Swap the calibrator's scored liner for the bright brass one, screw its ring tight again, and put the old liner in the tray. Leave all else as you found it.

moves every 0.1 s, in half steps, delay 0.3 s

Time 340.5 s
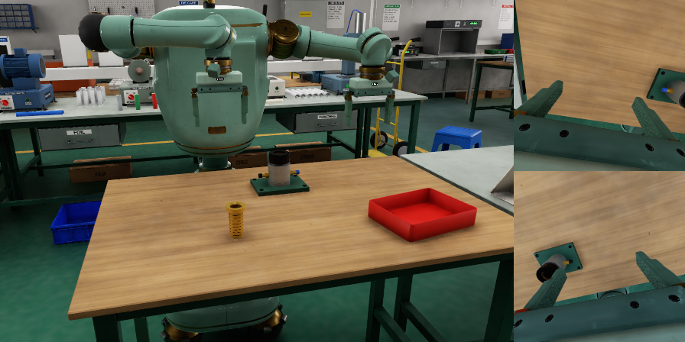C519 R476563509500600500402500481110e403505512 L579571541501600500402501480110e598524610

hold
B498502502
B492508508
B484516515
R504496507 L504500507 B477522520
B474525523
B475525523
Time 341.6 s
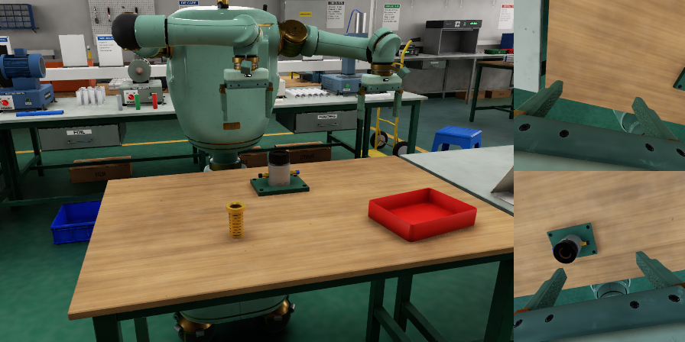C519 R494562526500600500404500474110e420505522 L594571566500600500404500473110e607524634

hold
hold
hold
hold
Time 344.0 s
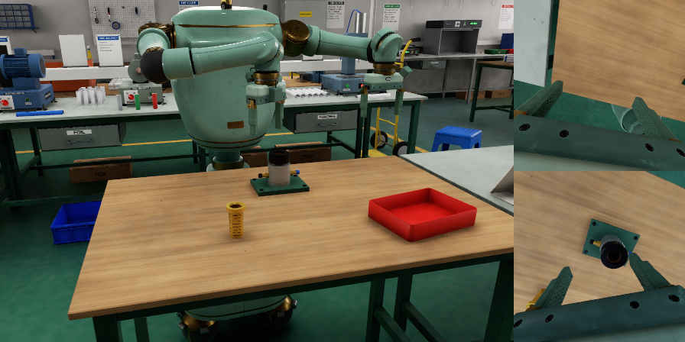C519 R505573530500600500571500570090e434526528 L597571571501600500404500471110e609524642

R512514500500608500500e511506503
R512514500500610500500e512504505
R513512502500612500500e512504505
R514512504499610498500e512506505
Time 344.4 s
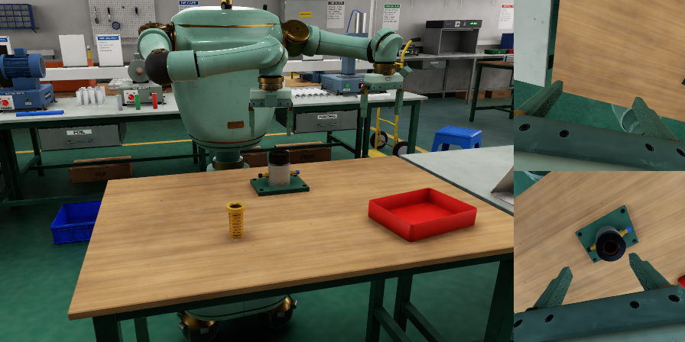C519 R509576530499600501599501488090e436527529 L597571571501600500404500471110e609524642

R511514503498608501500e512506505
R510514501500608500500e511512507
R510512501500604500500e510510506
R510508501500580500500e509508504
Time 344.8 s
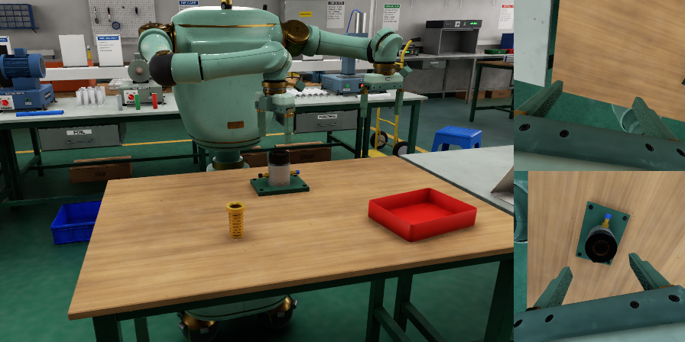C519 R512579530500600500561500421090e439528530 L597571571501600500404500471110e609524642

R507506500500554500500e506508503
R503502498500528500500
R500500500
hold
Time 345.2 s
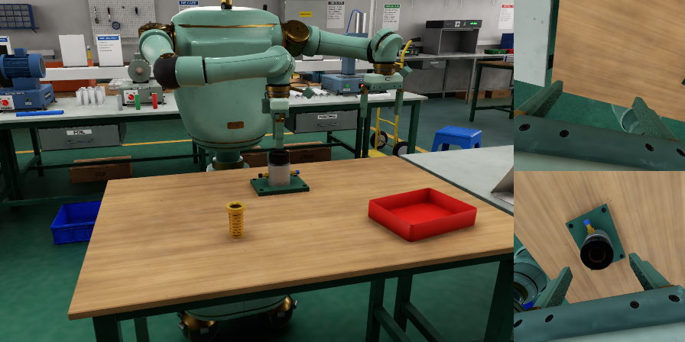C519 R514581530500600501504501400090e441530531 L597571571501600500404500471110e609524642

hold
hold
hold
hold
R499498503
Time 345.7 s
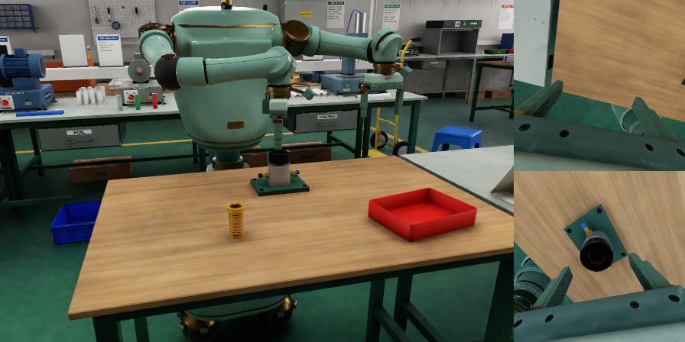C519 R514582530500600501492501400090e442531531 L597571571501600500404500471110e609524642

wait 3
R499510503
R500522504
R499540505
R498548504499500498482
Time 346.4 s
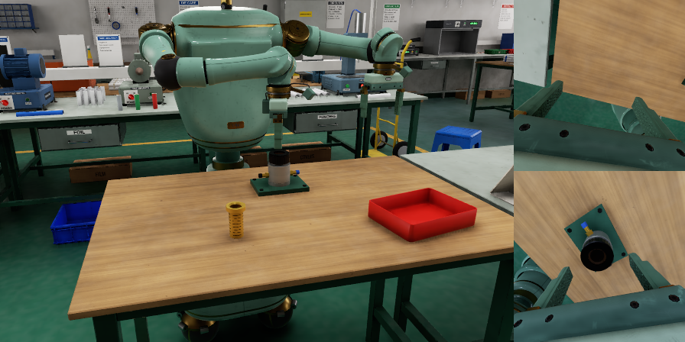C519 R514582530500600501492501400090e442531531 L597571571501600500404500471110e609524642

R499544503
R499532503
R501520502
R500510500
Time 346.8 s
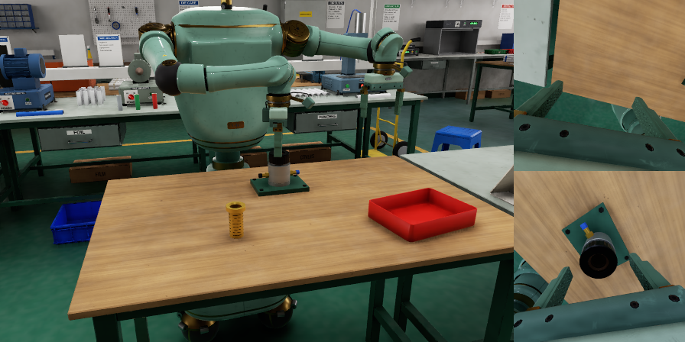C519 R514589531500600501492501400078e442535532 L597571571501600500404500471110e609524642

hold
hold
R498498501500500500476
hold
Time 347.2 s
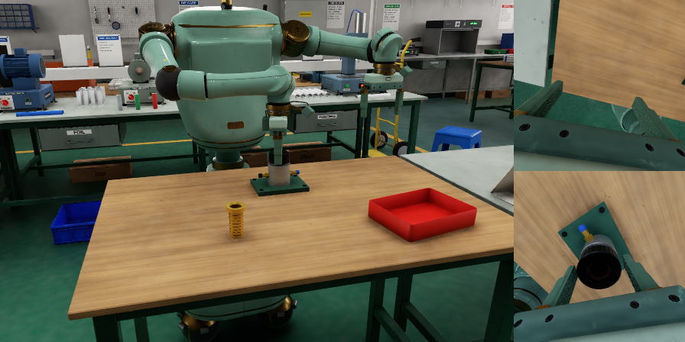C519 R514594531500600501492501400072e442538533 L597571571501600500404500471110e609524642

hold
hold
R500498500500492500500
R500498500500454500500
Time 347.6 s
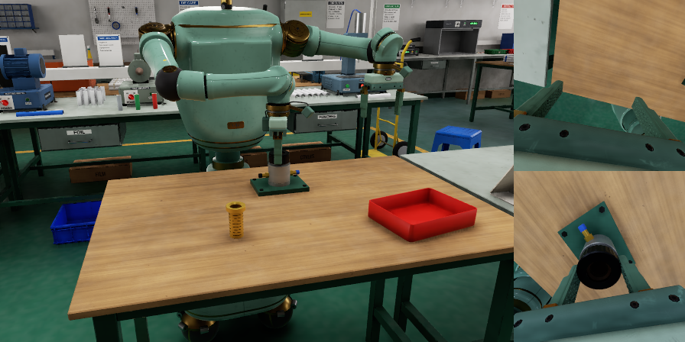C519 R514594531500600501492501400059e441538533 L597571571501600500404500471110e609524642

R500498500500412500500
R501498502500390500500
R501498502500386500500
R502498503500386500500
R500498504498386501500
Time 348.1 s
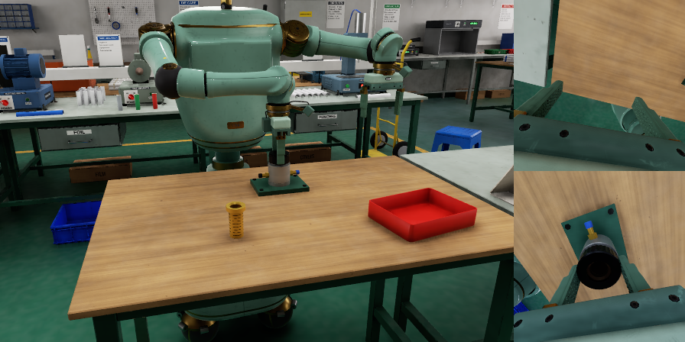C519 R514594531500600501524501403059e442536533 L597571571501600500404501471110e609524642

R500498504498386501500
R499500505500386500500
R499500505500384500500
R497500506500386500500
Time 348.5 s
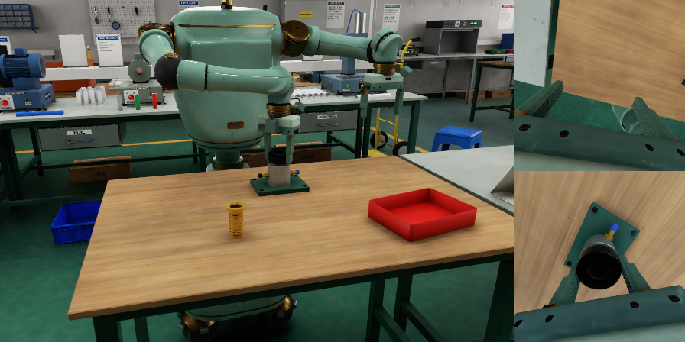C519 R515594531500600501587501451059e442530531 L597571571501600500404501471110e609524642

R497500506500386500500
R496500505500386500500
R496498505500384500500
R494498506500386500500e500486500
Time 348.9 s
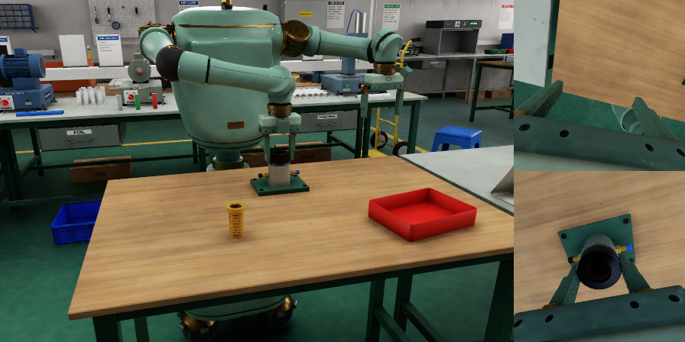C519 R515594531499600500595501532059e444524530 L597571571500600500404500471110e609524642

R493498504500386500500
R493498504500386500500
R494500501500386500500
R494500501499386503500
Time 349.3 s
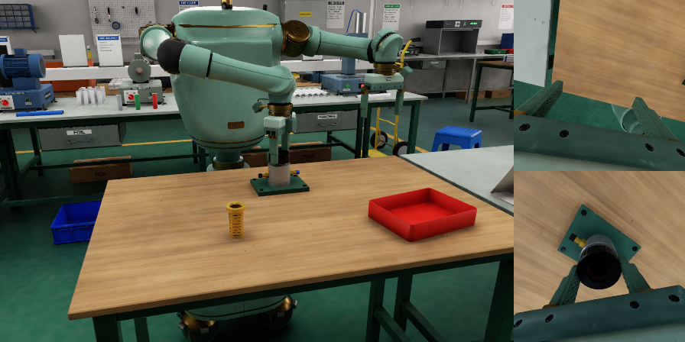C519 R515594531500600499540500591059e445520530 L597571571500600500404500471110e609524642

R493500500498386501500
R495500499498386501500
R494500497498386501500
R495500496498386501500
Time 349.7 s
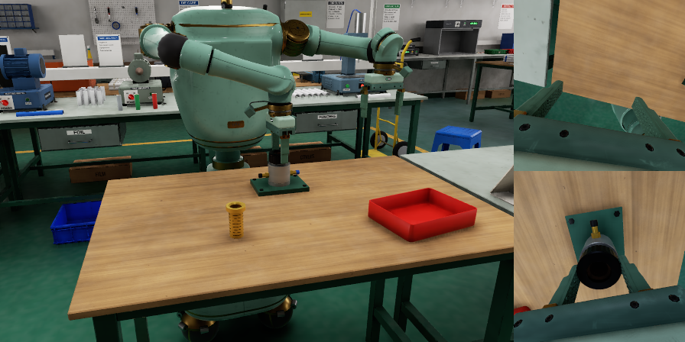C519 R515594531501600500460500592059e446516531 L597571571501600500404500471110e609524642

R494500494498386501500
R494500494498386501500
R497500495497386499500
R499500494497384499500
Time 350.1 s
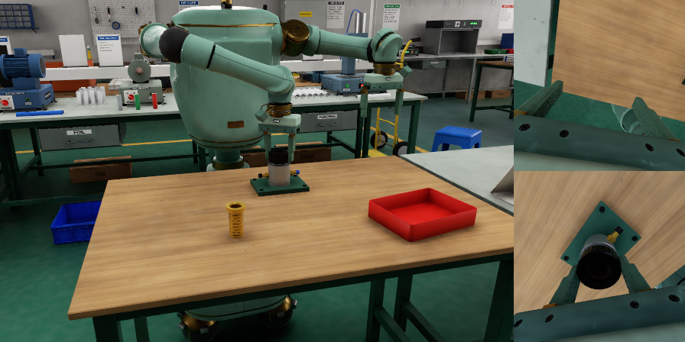C519 R515594531501600500409500542059e447513531 L597571571501600500404500471110e609524642

R499500494499386498500
R501500495499394498500
R501500495499432498500
R501500495499474498500
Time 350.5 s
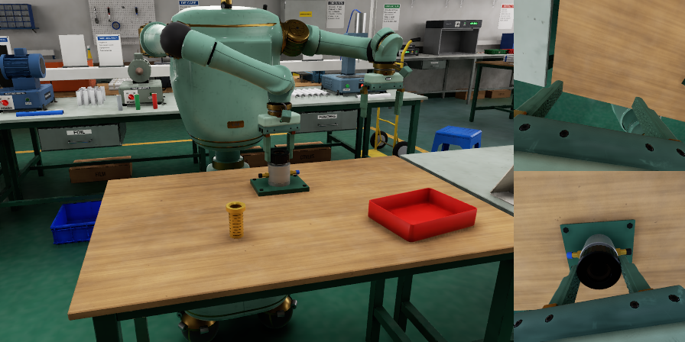C519 R514594531500600501408501462059e448510532 L597571571501600500404500471110e609524642

hold
hold
R500500500500500500500
hold
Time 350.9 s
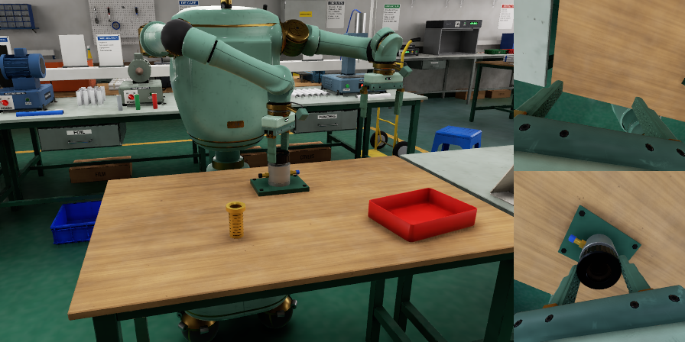C519 R514594531500600501447501415059e448509532 L597571571501600500404500471110e609524642

hold
hold
R500500500500500500500
hold
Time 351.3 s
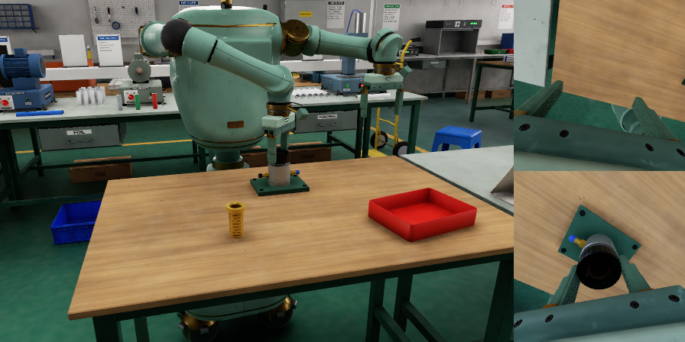C519 R514594531500600501447501415059e448508532 L597571571501600500404500471110e609524642

hold
hold
R500500500500500500515
R500500500500500500513
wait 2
R499498503
R499498503499530498500
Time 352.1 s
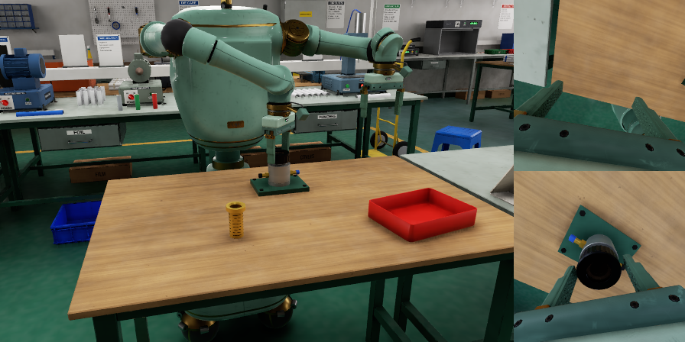C519 R514594531500600501447501415072e448509532 L597571571501600500404500471110e609524642

R500498500499574498500
R500500500500604500500
R500500500500614500500
R500500500500614500500
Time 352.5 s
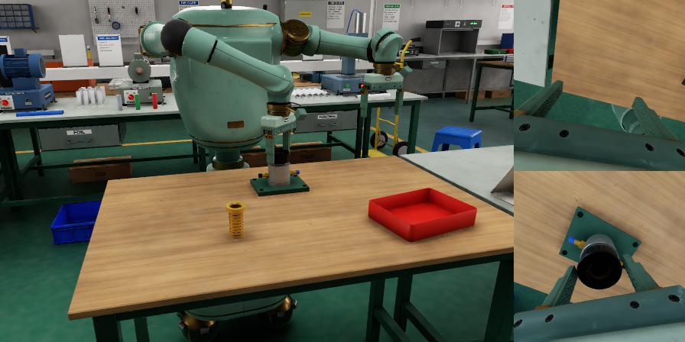C519 R514594531500600500435501424072e448509532 L597571571501600500404500471110e609524642

R500500500500614500500
R498500501500614500500
R498498501500616500500
R498498501500614500500
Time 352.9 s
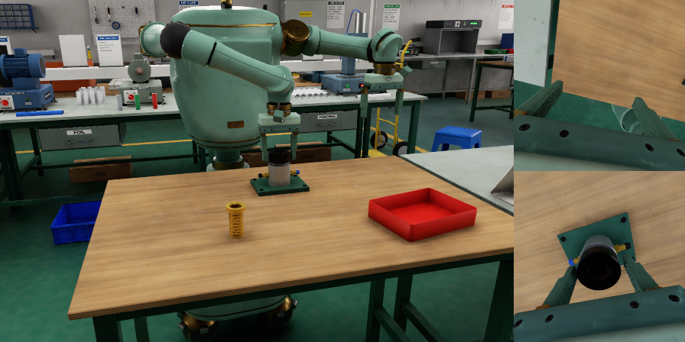C519 R514594531500600500400500494072e447510531 L597571571501600500404500471110e609524642

R499498503500614500500
R501500502500614500500
R500500500500614500500
R500498500498614501500e494520497
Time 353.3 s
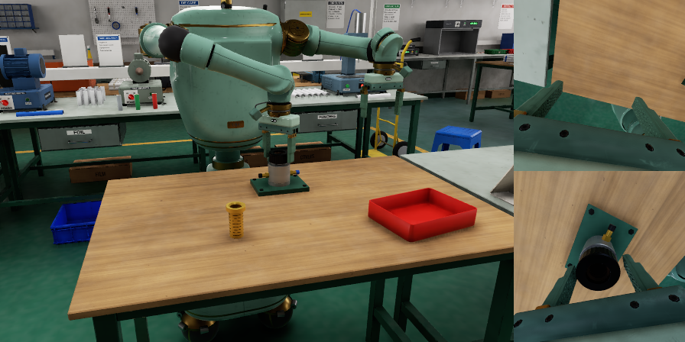C519 R514594531500600500422500562072e447512531 L597571571501600500404500471110e609524642

R499500503498614501500e492522498
R501500502500614500500
R500498500499616498500
R498500501500616500500
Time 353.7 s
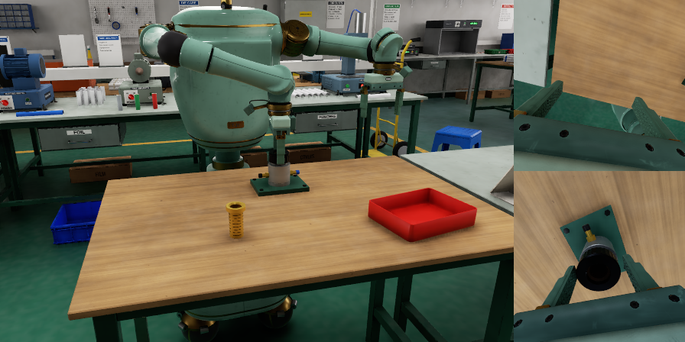C519 R514594532500600500503500600072e446516531 L597571571500600500404500471110e609524642

R498500501500614500500
R499500498500614500500
R500498500500614500500
R498498501500614500500
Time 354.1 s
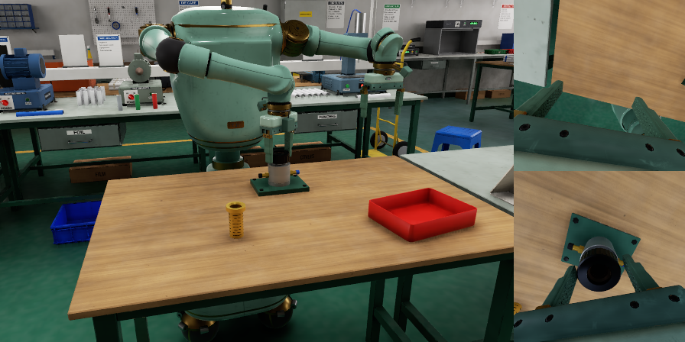C519 R514594532500600500576500565072e444520530 L597571571501600500404500471110e609524642

R498500501498614501500
R501500502500614500500
R501500502500612500500
R501500502500614500500
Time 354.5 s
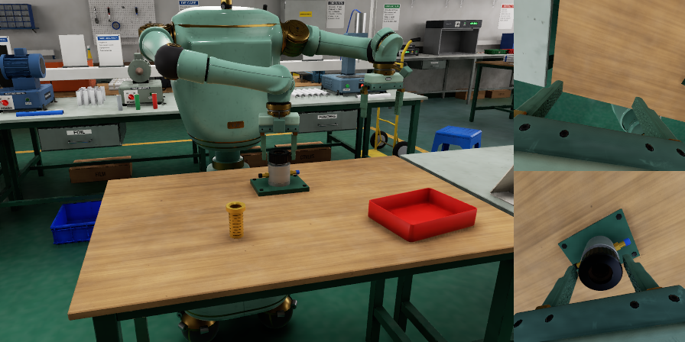C519 R514594532500600500599500487072e443524530 L597571571501600500404500471110e609524642

R501500502500614500500e498532508
R501500502500614500500
R498500501500614500500
R498500501500584500500
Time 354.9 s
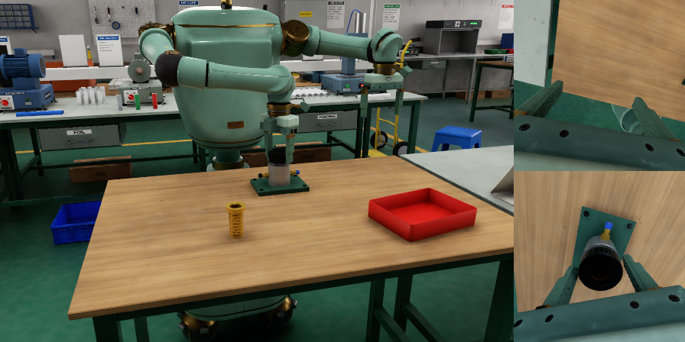C519 R515594532500600500558500419072e443528531 L597571571501600500404500471110e609524642

R500498500500540500500
R500498500500510500500
hold
R500500500500500500476
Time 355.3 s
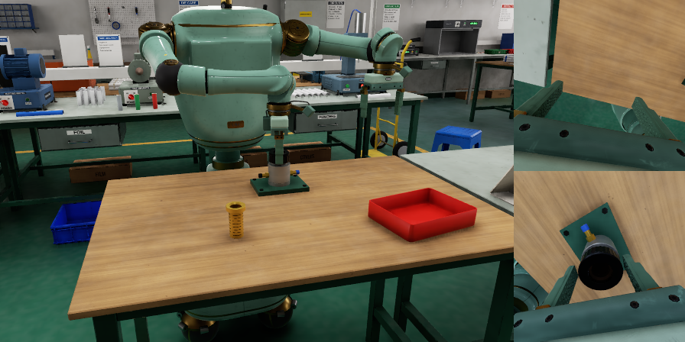C519 R515594531500600500494500400072e442534533 L597571571501600500404500471110e609524642

hold
hold
hold
R499498503500498500500
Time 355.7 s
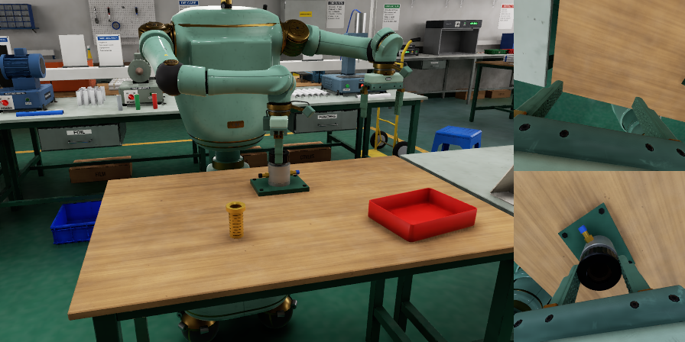C519 R515594531500600500492500400058e442534533 L597571571501600500404500471110e609524642

R499498503500470500500
R499500503500426500500
R499500503500396500500
R499500503500386500500
R499500503500386500500
R499500503500386500500
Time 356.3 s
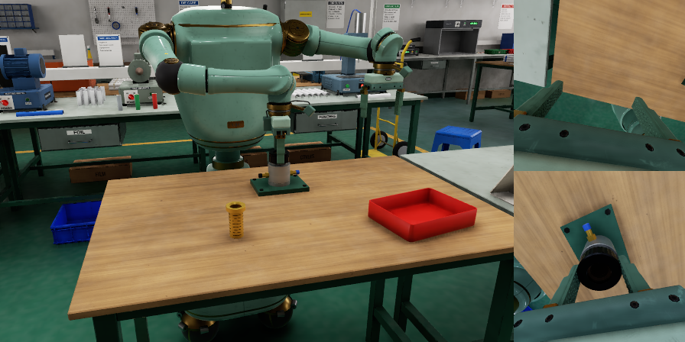C519 R515594531500600500516500401058e442533532 L597571571501600500404500471110e609524642

R499500503500386500500
R499500503500386500500
R498500501500384500500
R498500501498386501500
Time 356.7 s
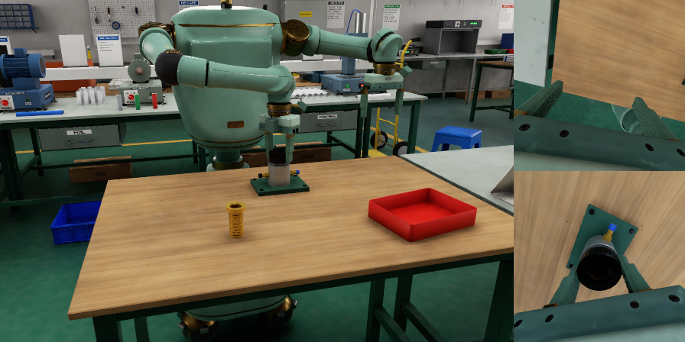C519 R515594531500600500577500436058e443527531 L597571571501600500404501471110e609524642

R498500501498386501500
R498500501500386500500
R497500502500386500500
R497500502500386500500
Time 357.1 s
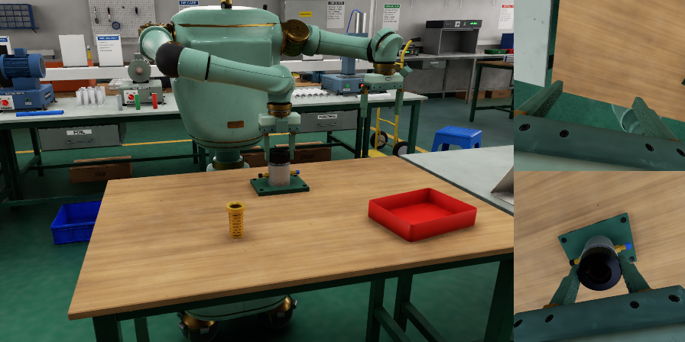C519 R515594532500600500597500524058e444522530 L597571571501600500404500471110e609524642

R497500502500386500500
R497498502500384500500
R497498502500386500500
R498498501500386500500e502492499
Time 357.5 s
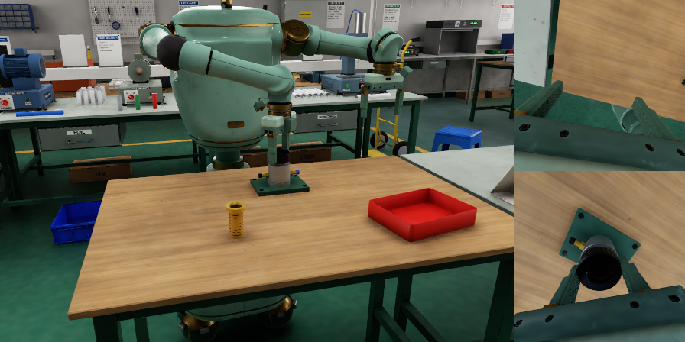C519 R514594531500600500548500588058e445517530 L597571571500600500404500471110e609524642

R498498501500386500500e500492500
R497498502500386500500
R497498502500386500500
R497498502500386500500
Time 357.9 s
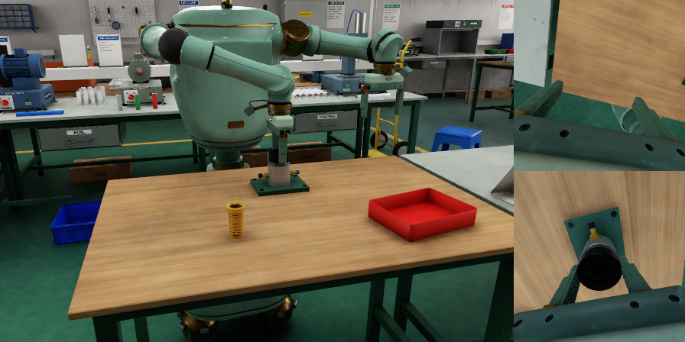C519 R514594531500600500468500595058e446514531 L597571571500600500404500471110e609524642

R498498501500384500500
R498498501500386500500
R497498502500386500500
R497498502500386500500
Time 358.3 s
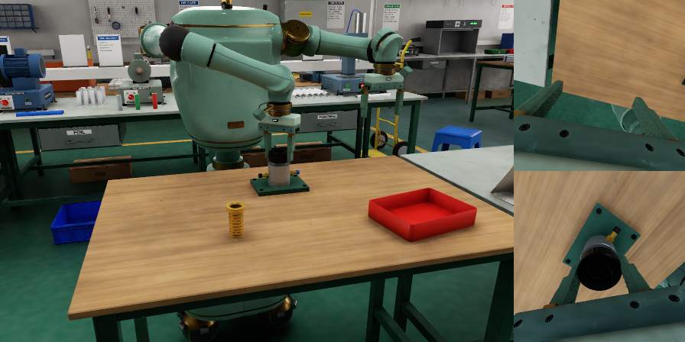C519 R514593531500600500413500550058e447512531 L597571571500600500404500471110e609524642

R497498502500386500500
R497500502500386500500
R497500502500414500500
R497500502500458500500
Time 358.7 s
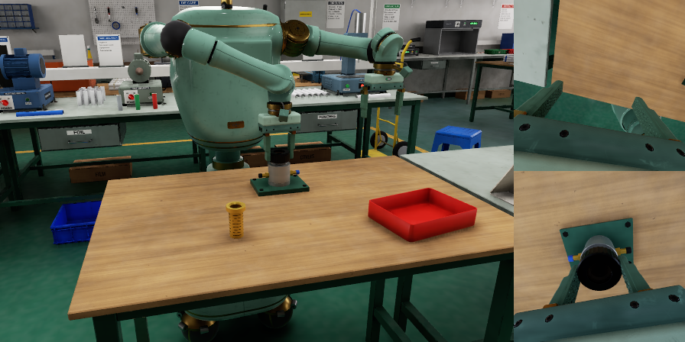C519 R515593531500600500408500460058e448509531 L597571571500600500404500471110e609524642

hold
hold
R498498501500500500500
hold
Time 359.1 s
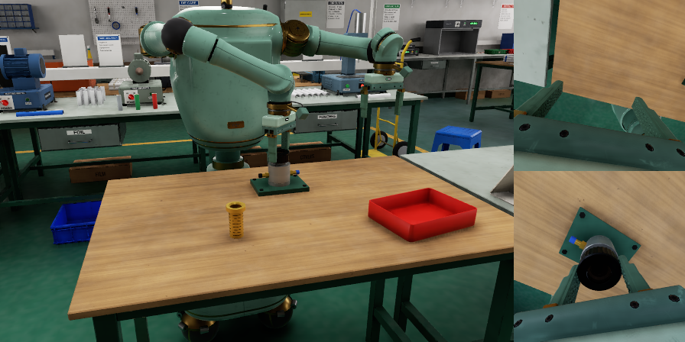C519 R515593531500600500447500415058e448508532 L597571571500600500404500471110e609524642

hold
hold
hold
R498498501500500500500
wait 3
R498498501500502500514
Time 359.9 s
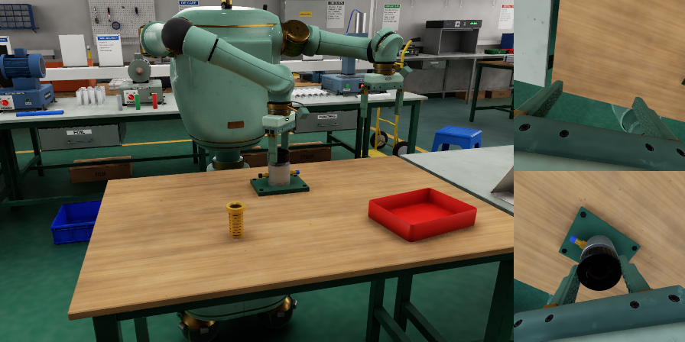C519 R515593531500600500448500415058e449508532 L597571571501600500404500471110e609524642

hold
hold
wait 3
R500500500500514500500
R500500500500556500500
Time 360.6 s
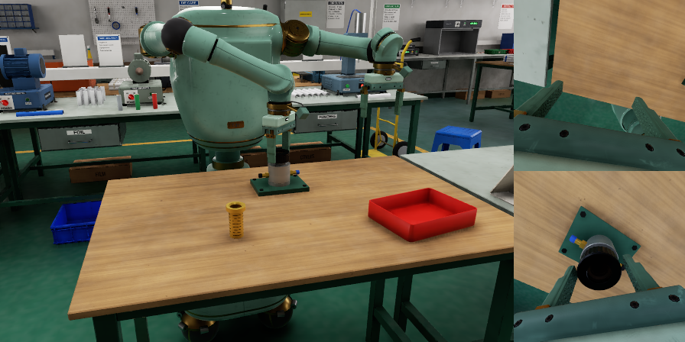C519 R515593531500600500447500415072e448508532 L597571571501600500404500471110e609524642

R498500501500596500500
R498500504500612500500
R499500503500614500500
R498498501500614500500
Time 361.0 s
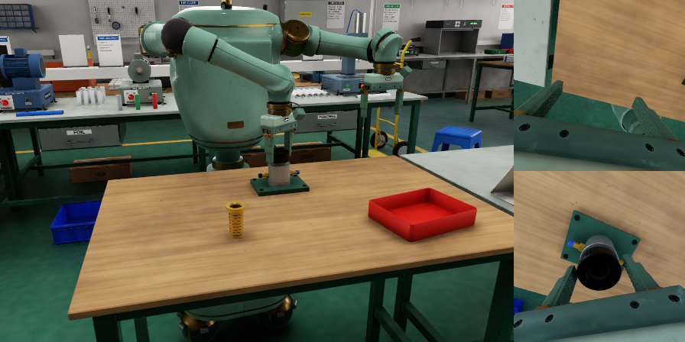C519 R515593531500600500434500425072e448508532 L597571571501600500404500471110e609524642

R500498500500616500500
R500500500499614498500
R500500500499614498500
R498500501500614500500
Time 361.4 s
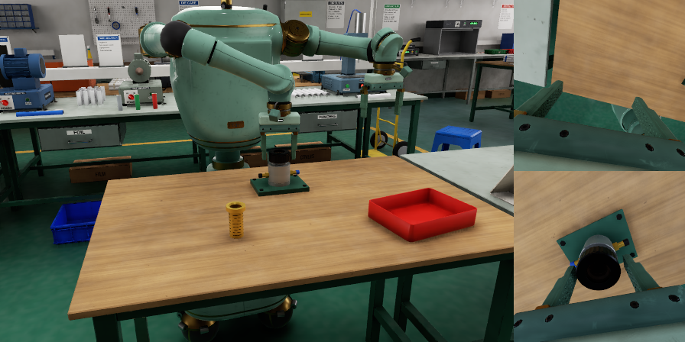C519 R514593531500600500400500507072e448510531 L597571571501600500404500471110e609524642

R498498501500614500500
R500498500500614500500
R500500500500614500500
R500500500500616500500
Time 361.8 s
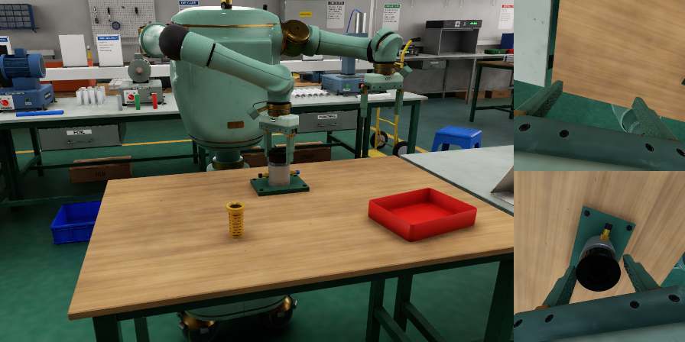C519 R514593531500600500438500578072e447512531 L597571571501600500404500471110e609524642

R498500501500616500500e492520498
R498500501500614500500e492522498
R501500502500614500500e495520499
R501500502498614501500e496518500
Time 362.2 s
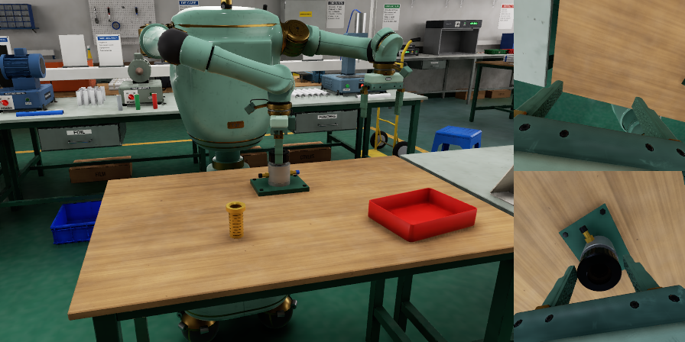C519 R514593531500600500516500599072e446514531 L597571571501600500404500471110e609524642

R498500501498614501500
R498498501500612500500
R498500501500614500500
R500498500500614500500
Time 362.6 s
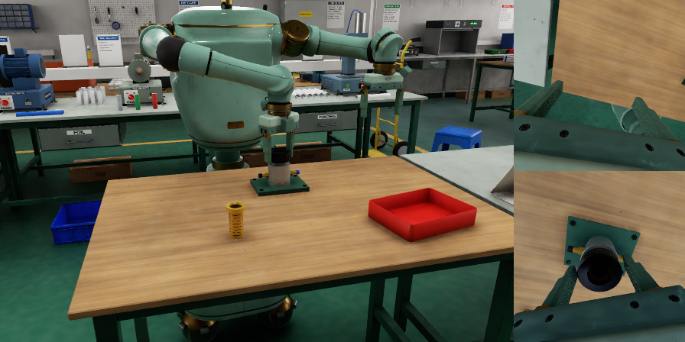C519 R514594532499600500584501555072e445519530 L597571571501600500404500471110e609524642

R499498503500614500500
R499498503500614500500
R501500502500614500500
R503500501500614500500
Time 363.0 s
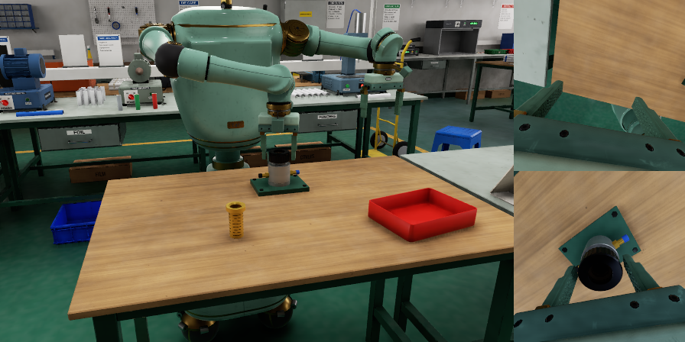C519 R514593532500600500599500486072e443522530 L597571571501600500404500471110e609524642

R501500502500614500500
R500500500500614500500
R498500501500600500500
R498500501500560500500
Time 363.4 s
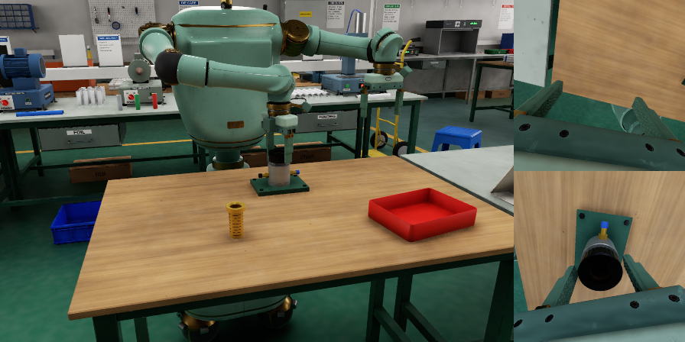C519 R515593532500600501548501412072e443527531 L597571571501600500404500471110e609524642

hold
hold
R500500500501500502476
hold
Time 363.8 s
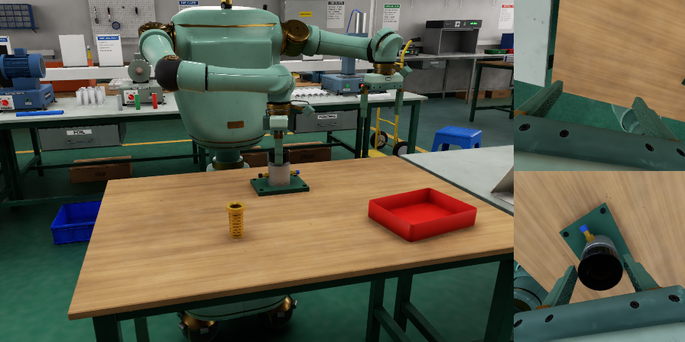C519 R515593531501600500492500400072e442531532 L597571571501600500404500471110e609524642

hold
R499500503500498500500
hold
R499500503500466500500
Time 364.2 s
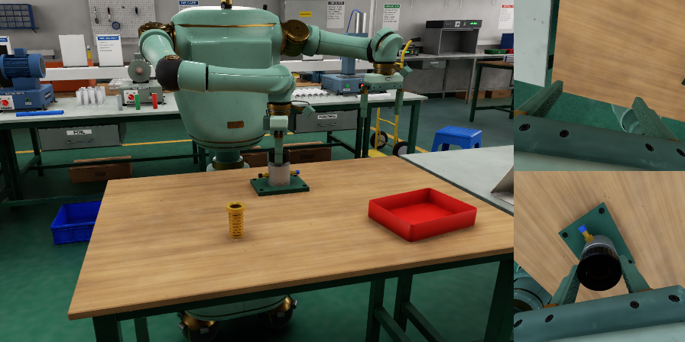C519 R515594531500600501491501400059e443531532 L597571571501600500404500471110e609524642

R499498503500422500500
R499498503500394500500
R499498503500386500500
R499500503500384500500
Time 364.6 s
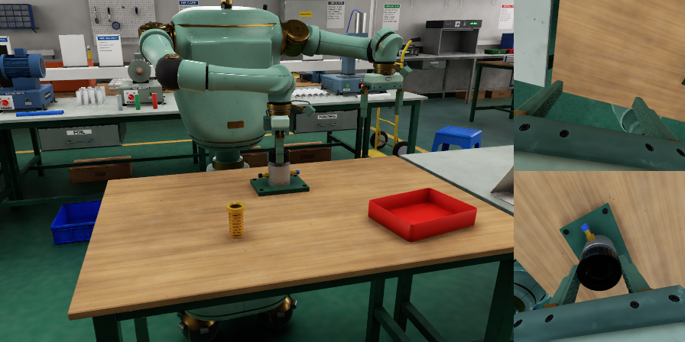C519 R515594531500600501508501400059e443531532 L597571571501600500404500471110e609524642

R499500503500384500500
R498500504500384500500
R499498505500384500500
R499498505500386500500
